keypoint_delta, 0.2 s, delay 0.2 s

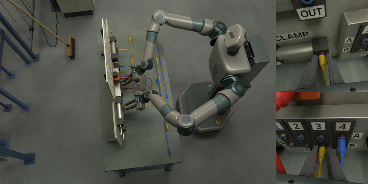R -174 1737 788, -69 68 -23, -12 21 97, 23. L -150 1729 590, -72 69 -8, -11 0 99, 23. Base. Camera 2715, -4 93 38, 100 4 0

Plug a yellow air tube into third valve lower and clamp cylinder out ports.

R524475518500500497499502505 L541459506499500496501500496 B500500500
